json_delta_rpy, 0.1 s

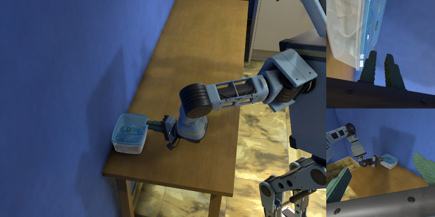R 466 -55 551, -6 98 -17, 98 9 18, 110. L 428 600 117, 83 53 -17, 12 12 99, 16. Camera -564 1149 1219, 63 -40 -66, -54 -84 -2

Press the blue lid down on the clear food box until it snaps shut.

{"left": {"position": {"x": 3.8, "y": 4.2, "z": 4.9}, "rotation": {"roll": -1.5, "pitch": 2.3, "yaw": 0.9}, "grip": 0.10}}
